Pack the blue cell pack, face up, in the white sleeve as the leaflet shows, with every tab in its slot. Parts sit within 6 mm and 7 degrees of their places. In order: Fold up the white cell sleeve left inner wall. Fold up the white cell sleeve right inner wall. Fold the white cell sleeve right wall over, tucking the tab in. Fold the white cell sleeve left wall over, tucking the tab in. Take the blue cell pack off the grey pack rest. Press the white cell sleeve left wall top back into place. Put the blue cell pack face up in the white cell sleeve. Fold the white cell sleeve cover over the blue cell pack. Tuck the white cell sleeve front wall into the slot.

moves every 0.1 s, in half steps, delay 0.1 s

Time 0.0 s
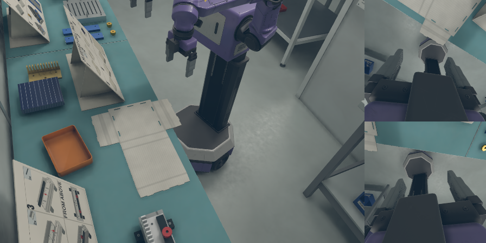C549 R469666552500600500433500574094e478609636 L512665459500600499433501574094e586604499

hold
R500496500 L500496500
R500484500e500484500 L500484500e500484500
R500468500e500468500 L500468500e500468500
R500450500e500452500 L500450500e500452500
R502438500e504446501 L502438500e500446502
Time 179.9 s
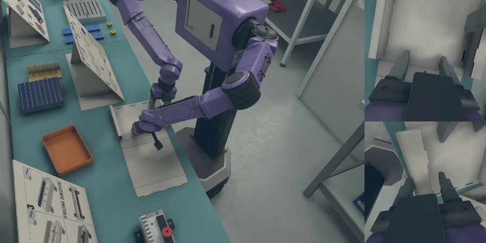C549 R494733469479597491409477466058e454629519 L479738443479586546591501541066e553638405

R479504490 L500518498
R479508490
R481508491
R481510491499500504497
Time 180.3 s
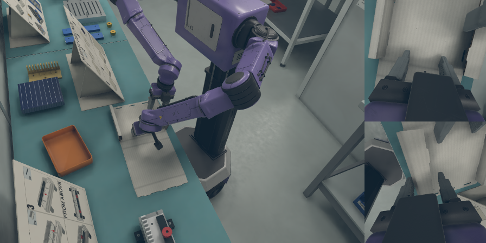C549 R492732468479597491409477465055e454629520 L478738443479586546591501541066e553638405

R481510491
hold
hold
hold
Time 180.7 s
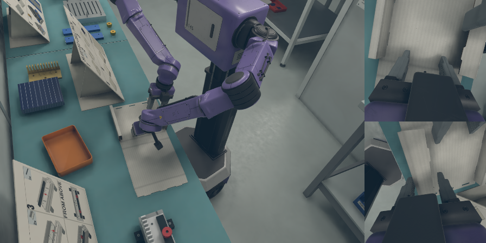C549 R492732468479597492409477465052e454629520 L478738443479586546591501541066e553638405

R487512494
hold
hold
hold
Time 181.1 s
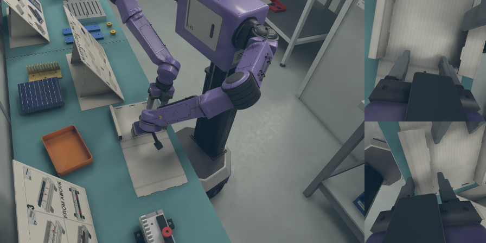C549 R491732468479597491409477465052e454629520 L478738443479586546591501541066e553638405

R493510495e501508496
R497508495499502504492
R500508498
R502506498
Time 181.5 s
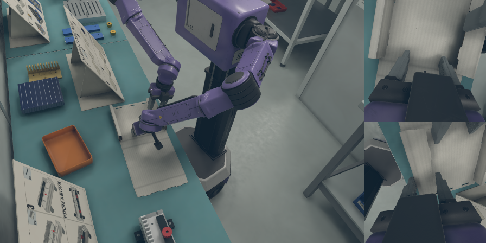C549 R492732468478597491409476466044e454629520 L478738443479586546591501541066e553638405

R506504499
R506504499500500500492
R506504499 L500516498
R506504499501500496497
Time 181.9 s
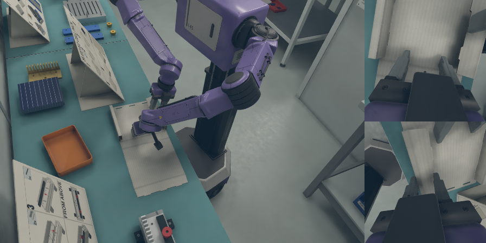C549 R493732468478597491409476466036e454629519 L478738443479586546591501541066e553638405

R504504499504500491500
R500504498507500481500
R498504498508500477500
R496504497509500475500
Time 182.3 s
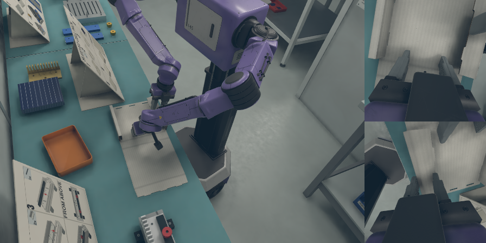C549 R494732469484599494408483465033e453630520 L478738443479586546591501541066e553638405

R496504497508500479500
R496504497505500485504e485522516
R498504498504500489500
R498506498503500492500
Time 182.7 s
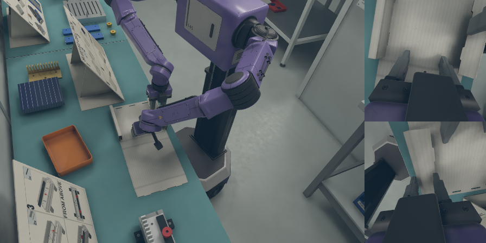C549 R494732469496600498407495464037e449633524 L478738443479586546591501541066e553638405

R498506498500500498500
R498508498497500506500
R498510498496500511500
R498510498496500511500
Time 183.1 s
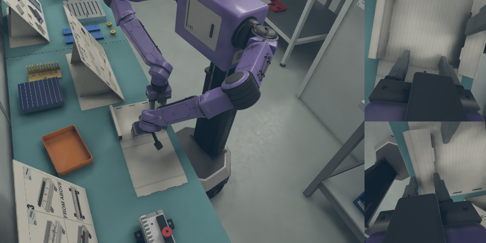C549 R494733469496600498407495464037e449635525 L478738443479586546591501541066e553638405

R496508497496500511500
R494506497496500509493
R494506497498500510500
R492506497499500508500
